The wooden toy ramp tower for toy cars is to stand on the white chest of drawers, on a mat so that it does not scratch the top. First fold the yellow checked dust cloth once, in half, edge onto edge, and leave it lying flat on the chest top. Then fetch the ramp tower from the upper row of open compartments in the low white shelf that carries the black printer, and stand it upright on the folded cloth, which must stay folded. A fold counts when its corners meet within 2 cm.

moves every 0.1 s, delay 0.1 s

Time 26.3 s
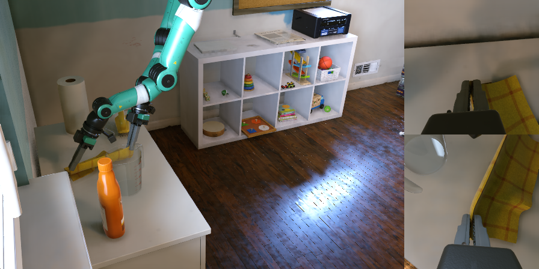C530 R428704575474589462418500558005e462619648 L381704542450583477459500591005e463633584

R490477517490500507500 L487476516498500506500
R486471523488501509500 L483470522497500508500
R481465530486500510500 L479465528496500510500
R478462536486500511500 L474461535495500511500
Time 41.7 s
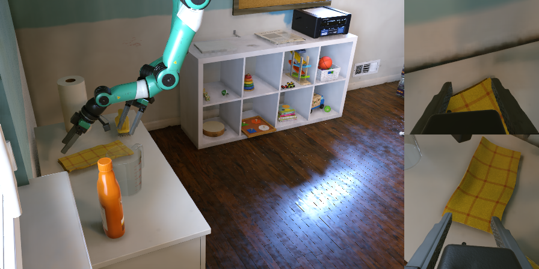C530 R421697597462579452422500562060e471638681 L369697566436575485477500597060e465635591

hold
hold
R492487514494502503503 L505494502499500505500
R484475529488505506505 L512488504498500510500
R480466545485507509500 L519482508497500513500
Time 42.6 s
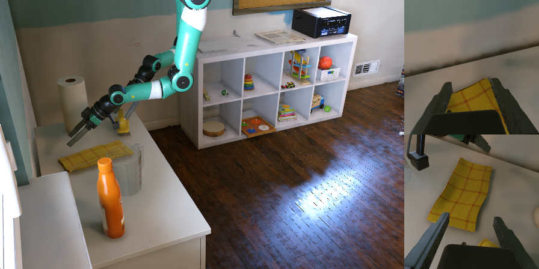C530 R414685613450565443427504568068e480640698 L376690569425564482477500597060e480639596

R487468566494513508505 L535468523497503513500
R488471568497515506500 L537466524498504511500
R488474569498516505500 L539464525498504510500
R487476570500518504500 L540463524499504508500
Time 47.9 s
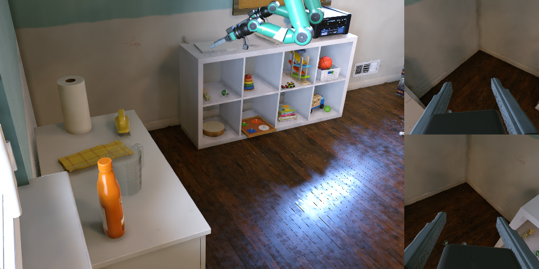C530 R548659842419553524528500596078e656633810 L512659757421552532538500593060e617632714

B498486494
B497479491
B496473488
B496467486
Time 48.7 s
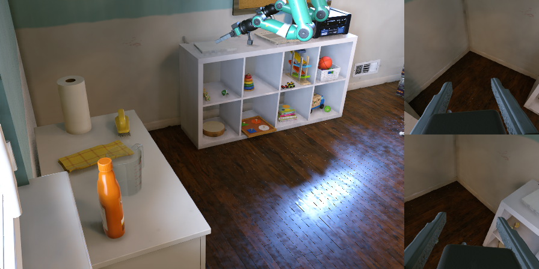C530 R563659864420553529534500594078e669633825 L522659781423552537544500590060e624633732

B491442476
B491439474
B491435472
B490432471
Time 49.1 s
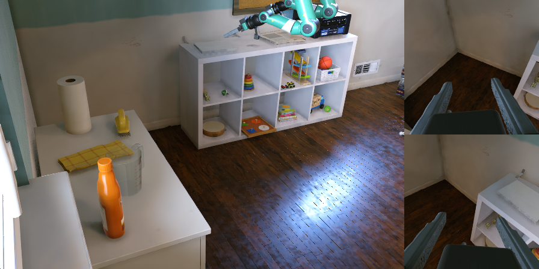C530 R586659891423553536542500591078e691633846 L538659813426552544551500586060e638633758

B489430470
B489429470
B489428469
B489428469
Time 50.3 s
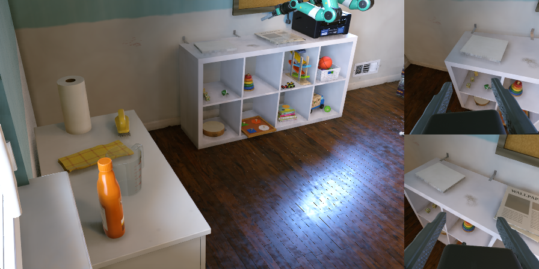C530 R668659962435553554564500577078e755633890 L602659899440552561571500570060e682633818

B493451479
B494456481
B495461484
B496467486
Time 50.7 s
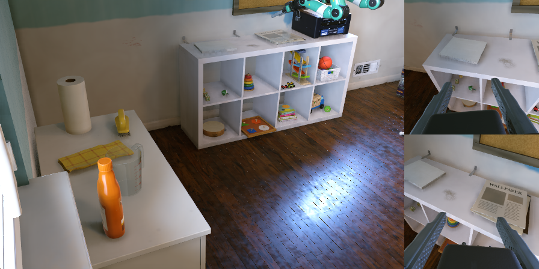C530 R692659977438553558568500573078e774633899 L622659917444552565575500566060e696633832

B496473489
B497480491
B498486494
B499493497
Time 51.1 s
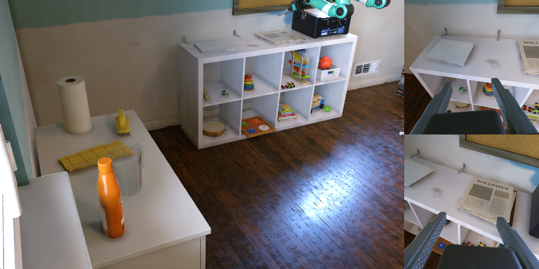C530 R706659985440553560571500570078e786633904 L634659928446552567578500563060e705632840

hold
hold
hold
hold
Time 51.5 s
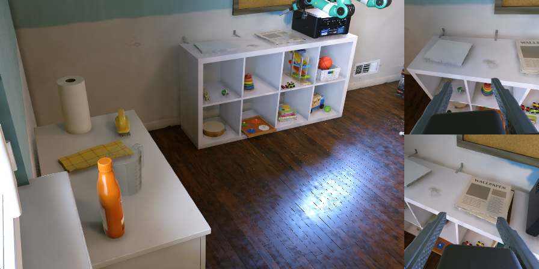C530 R707659985441553560571500570078e786633904 L635659928446552567578500562060e706632840

hold
R500502500 L500502500
R500505500e500505500 L500505500e500505500
R500509500e500509500 L500509500e500509500
R500513500e500514500 L500513500e500514500
R500517500e500518500 L500516500e500518500
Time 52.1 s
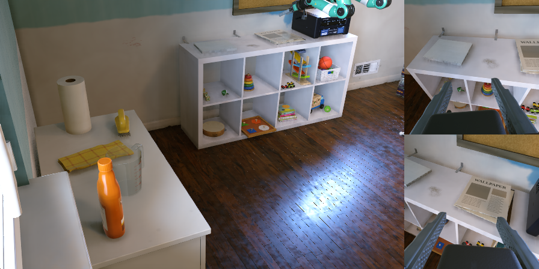C530 R707661985441553561571500570078e786634904 L635661929446552567578500562060e706634840

R500521500e500522500 L500521500e500522500
R500525500e500525500 L500525500e500525500
R500529500e500527500 L500529500e500527500
R500533500e500528499 L500533500e500528500
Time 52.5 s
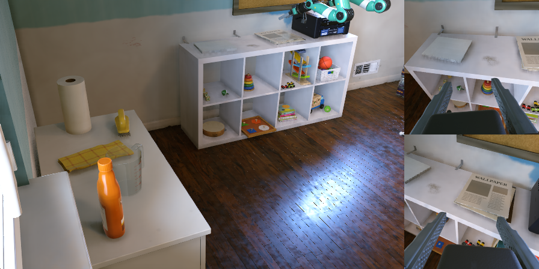C530 R707667985441553561571500570078e786640904 L635667929446552567578500562060e706640840

R500534500e500528499 L500534500e500528499
R500531500e500528500 L500531500e500528500
R500530500e500528500 L500530500e500528500
R500528500e500528500 L500528500e500528500
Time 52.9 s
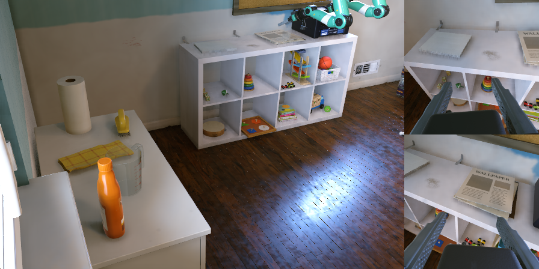C530 R707678985441553560571500570078e786649904 L635677929446552567578500562060e706649840

R500528500e500528500 L500528500e500528500
R500526500e500528500 L500526500e500528500
R500527500e500528500 L500527500e500528500
R500528500e500528500 L500528500e500528500
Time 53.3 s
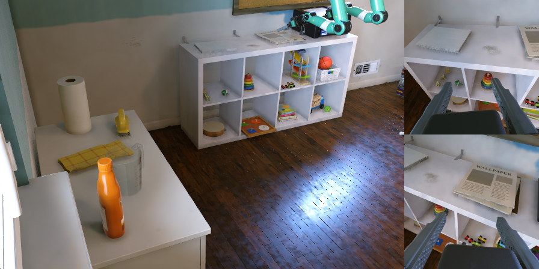C530 R707687985441553561571500570078e786658904 L635687929446552567578500562060e706658840

R500528500e500528500 L500528500e500528500
R500529500e500528500 L500529500e500528500
R500528500e500528500 L500528500e500528500
R500527500e500528500 L500527500e500528500
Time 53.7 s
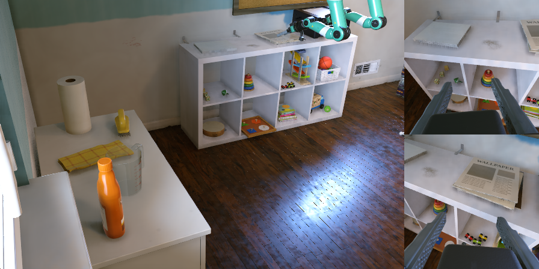C530 R707697985441553561571500570078e786669904 L635697929446552567578500562060e706669840

R500526500e500528500 L500527500e500528500
R500528500e500528500 L500528500e500528500
R500528500e500528500 L500528500e500528500
R500528500e500528500 L500528500e500528500
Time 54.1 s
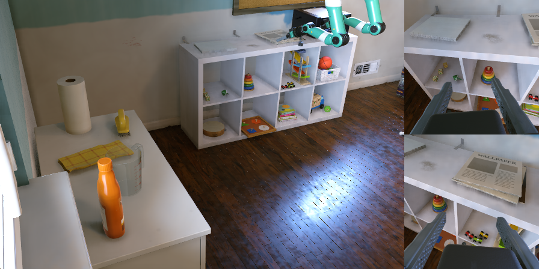C530 R707705985441553561571500570078e786676904 L635705929446552567578500562060e706676840

R500527500e500528500 L500527500e500528500
R500529500e500528500 L500528500e500528500
R500528500e500528500 L500528500e500528500
R500528500e500528500 L500528500e500528500
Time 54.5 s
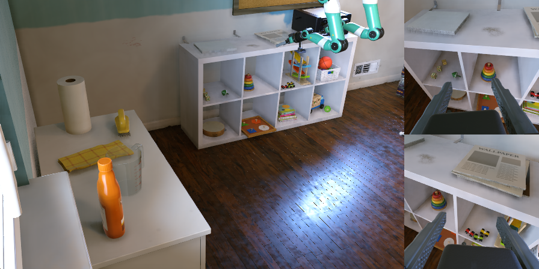C530 R707714985441553561571500570078e786685904 L635714929446552567578500562060e706685840

R500528500e500528500 L500528500e500528500
R500528500e500528500 L500528500e500528500
R500528500e500528500 L500528500e500528500
R500527500e500528500 L500527500e500528500
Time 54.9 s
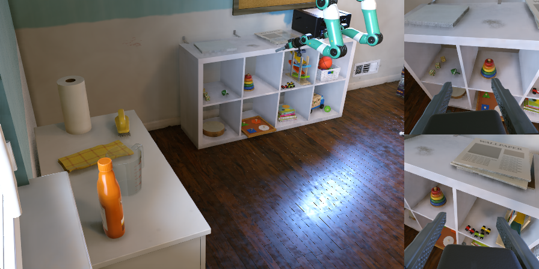C530 R707723985441553561571500570078e786694904 L635723929446552567578500562060e706694840

R500527500e500528500 L500527500e500528500
R500528500e500528500 L500528500e500528500
R500528500e500528500 L500528500e500528500
R500529500e500528500 L500529500e500528500
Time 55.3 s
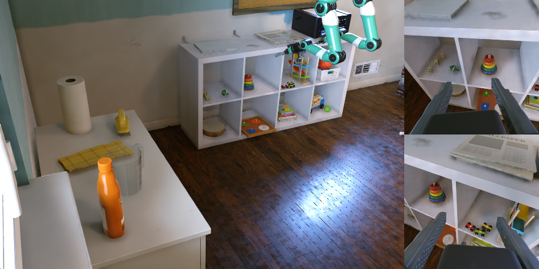C530 R707732985441553561571500570078e786703904 L635732929446552567578500562060e706703840

R500528500e500528500 L500528500e500528500
R500528500e500528500 L500528500e500528500
R500527500e500528500 L500527500e500528500
R500527500e500528500 L500527500e500528500
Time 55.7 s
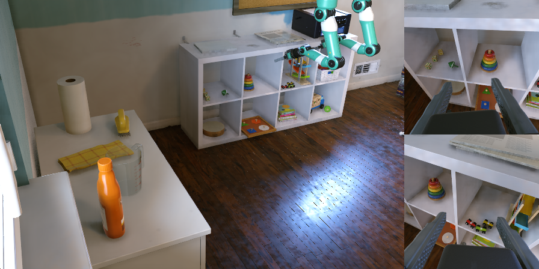C530 R707741985441553561571500570078e786712904 L635741929446552567578500562060e706712840

R500528500e500528500 L500528500e500528500
R500528500e500528500 L500528500e500528500
R500527500e500528500 L500527500e500528500
R500524500e500528500 L500525500e500528500
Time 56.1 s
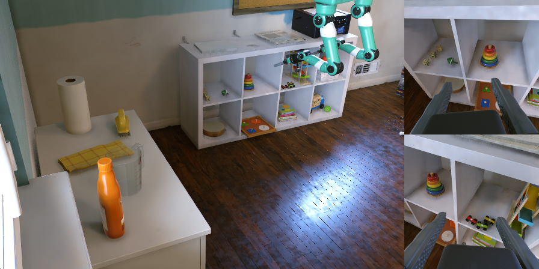C530 R707751985441553561571500570078e786724904 L635751929446552567578500562060e706724840

R500521500e500528500 L500521500e500528500
R500517500e500523500 L500517500e500523500
R500513500e500516500 L500513500e500516500
R500508500e500509500 L500509500e500509500
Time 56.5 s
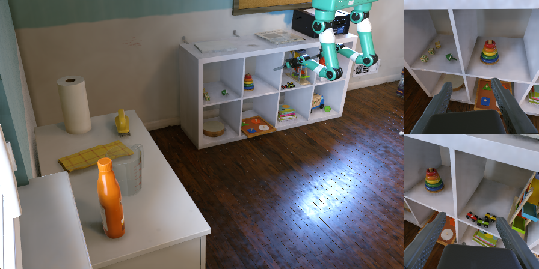C530 R707757985441553561571500570078e786730904 L635757929446552567578500562060e706730840

R500505500 L500505500
hold
hold
hold
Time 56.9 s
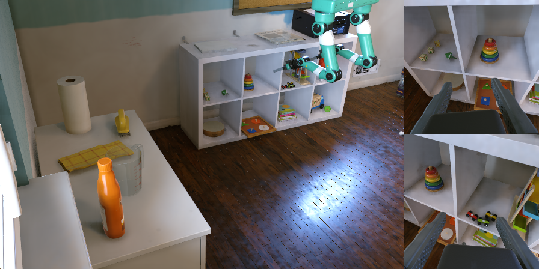C530 R707759985441553561571500570078e786733904 L635759929446552567578500562060e706732840

hold
R500503500 L500503500
R500508500e500507500 L500508500e500507500
R500515500e500515500 L500515500e500515500
R500522500e500523500 L500522500e500523500
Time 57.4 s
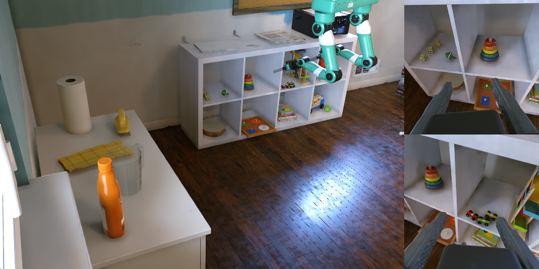C530 R707761985441553561571500570078e786734904 L635761929446552567578500562060e706734840

R500528500e500526500 L500528500e500526500
R500533500e501527499 L500533500e500527499
R500532500e501527499 L500532500e500527499
R500531500e500527500 L500530500e500527499
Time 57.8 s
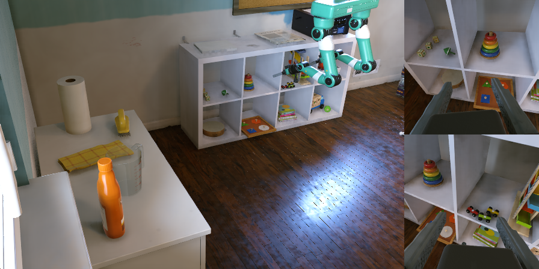C530 R707770985441553561571500570078e786741904 L634770929446552567578500562060e706740840

R500528500e500527500 L500528500e500527500
R500527500e500527500 L500527500e500527500
R500527500e500527500 L500527500e500527500
R500526500e500527500 L500526500e500527500
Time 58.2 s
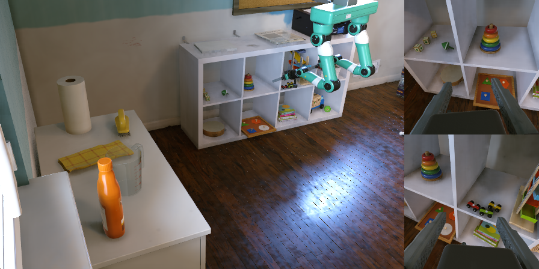C530 R707780985441553561571500570078e786751904 L635780929446552567578500562060e706751840

R500526500e500527500 L500527500e500527500
R500527500e500527500 L500527500e500527500
R500527500e500527500 L500527500e500527500
R500527500e500527500 L500526500e500527500
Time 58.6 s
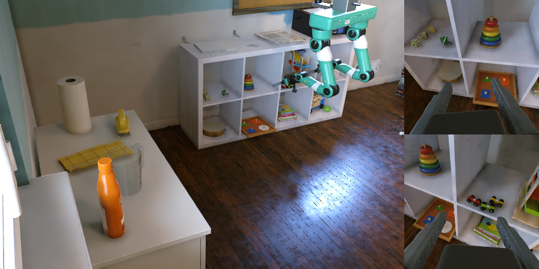C530 R707788985441553561571500570078e786758904 L635787929446552567578500562060e706758840

R500526500e500527500 L500526500e500527500
R500527500e500527500 L500527500e500527500
R500527500e500527500 L500527500e500527500
R500526500e500527500 L500526500e500527500
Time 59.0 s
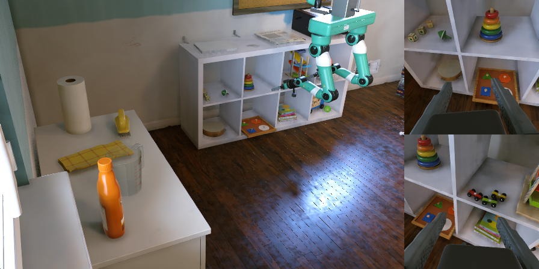C530 R707796985441553561571500570078e786767904 L635796929446552567578500562060e706767840

R500521500e500527500 L500521500e500527500
R500514500e500522500 L500515500e500522500
R500508500
hold
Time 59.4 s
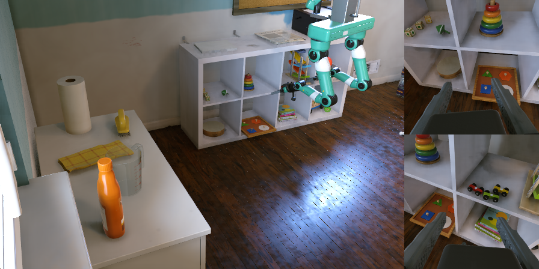C530 R707803985441553561571500570078e786775904 L635803929446552567578500562060e706775840

hold
hold
R503495518503505503500
R507490535507510506500
R511485550510514508500
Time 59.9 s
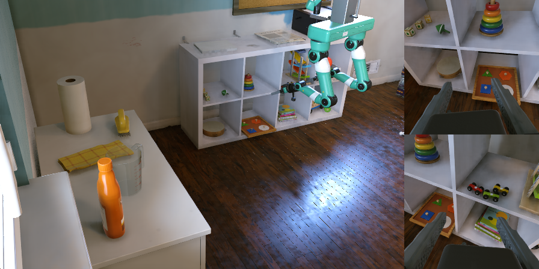C530 R707803986441552561572500569078e785777904 L635803929446552567578500562060e706776840

R515483554511516508500
R520481556512516508500
R524480555513517508500
R528478554514517507500
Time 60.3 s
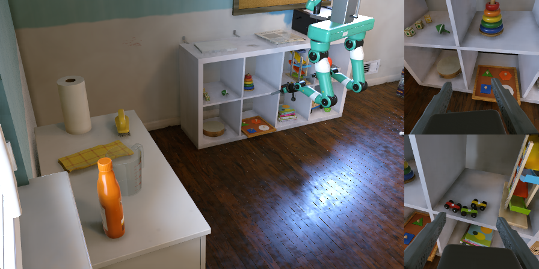C530 R712797999449538577583500555078e776780907 L635803929446552567578500562060e706776840

R531477553514517507500
R535476551514516506500
R537476547514515506500
R529482534510511504500
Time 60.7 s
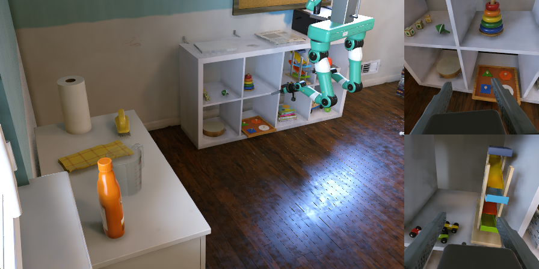C530 R720791999460523588591500542078e772782910 L635803929446552567578500562060e706776840

hold
hold
hold
hold
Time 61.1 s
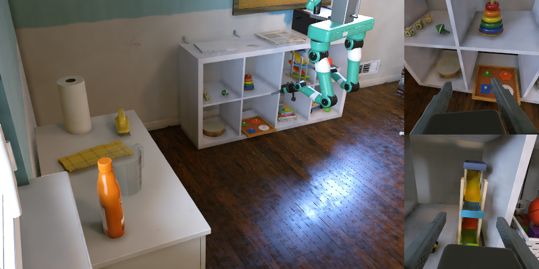C530 R727786999467514593594500533078e768783913 L635803929446552567578500562060e706776840

hold
R495501518500499500500
R490502536
R485501550
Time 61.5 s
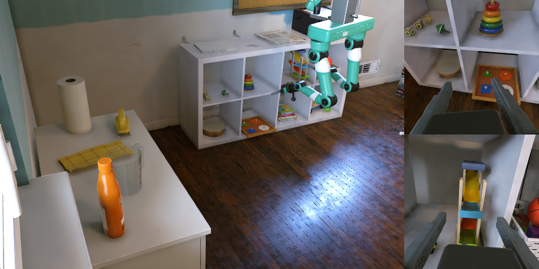C530 R727786999467514593594500533078e768783914 L635803928446552567578500562060e706776840

R483500554500499500500
R482500553
R482500551
R483500546
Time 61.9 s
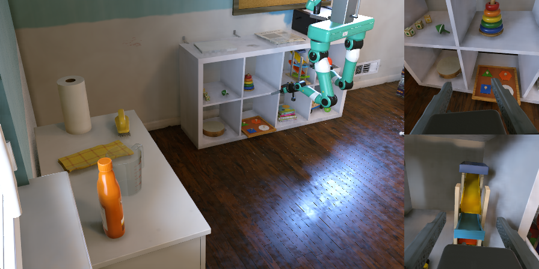C530 R722786999466514593594500534078e762784930 L635803929446551567578500562060e706776840

R485500541
R487500535
R489500530
R493500520
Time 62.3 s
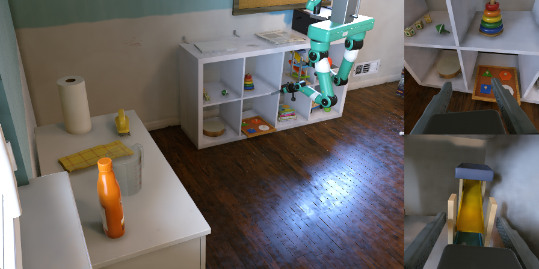C530 R716786999466514593594500534078e757782944 L635803929446551567578500562060e706776840

hold
hold
hold
hold
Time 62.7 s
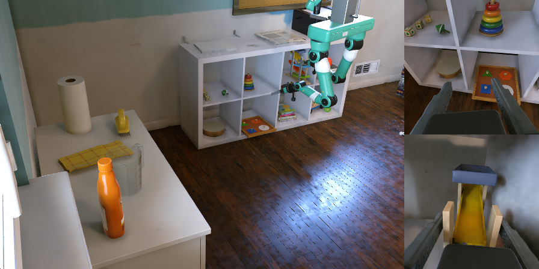C530 R715786999466514593594500534078e756781949 L635803929446552567578500562060e706776840

R500500501
hold
hold
R500500500500500500460
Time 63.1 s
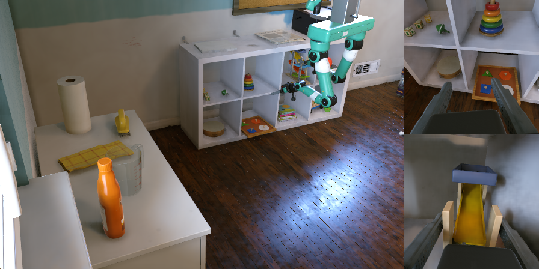C530 R715786999466514593594500534078e755781950 L635803929446552567578500562060e706776840

R500500500500500500460
R500500500500500500460
R500500500500500500460
R500500500500500500490
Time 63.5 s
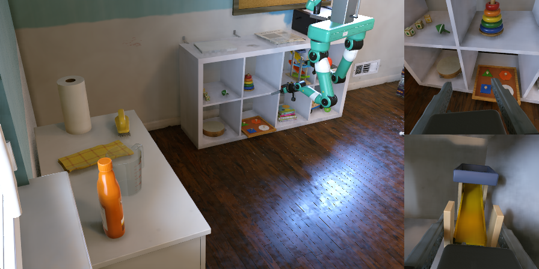C530 R714786999466514593594500534066e755781950 L634803929446552567578500562060e706776840

R500500500500500500490
R500500500500500500490
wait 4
R502492496501500501500
R503484493502500501500
R504476489504500502500
R504473488506500502500
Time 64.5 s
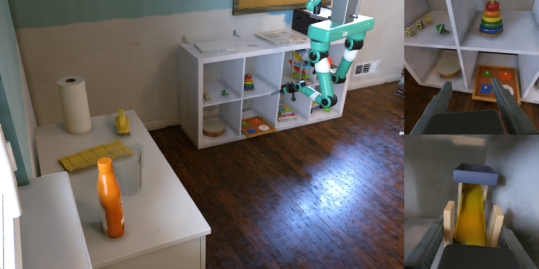C530 R715785999466515593594500534066e756781949 L635803928446552567578500562060e706777840

R504475483
R506480477504499501500
R508486466
R510493457503498501500
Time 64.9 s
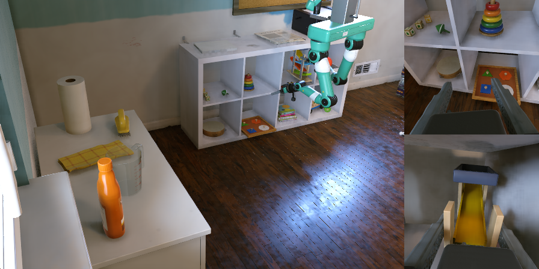C530 R716778999466511593594500534066e757782944 L634803929446552567578500562060e706776840

R512497451502498501500
R512498448502498501500
R513498446502498501500
R513498445502497501500
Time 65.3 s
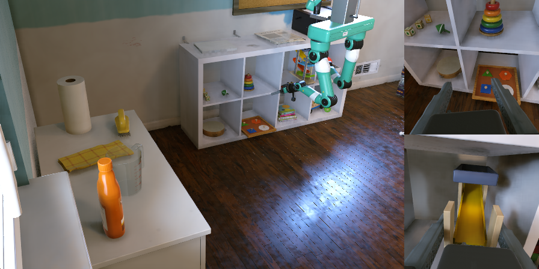C530 R721776999464510593593500536066e764784926 L635803928446552567578500562060e706776840

R513499444
R514499444502498500500
R514499443501498500500
R513498446
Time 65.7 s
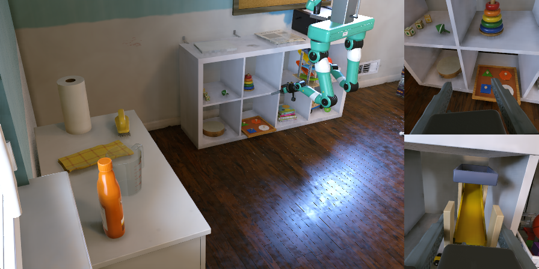C530 R725776999462509592592500539066e768782912 L635803928446552567578500562060e706776840

R510498461501498501500
R505498478
hold
hold
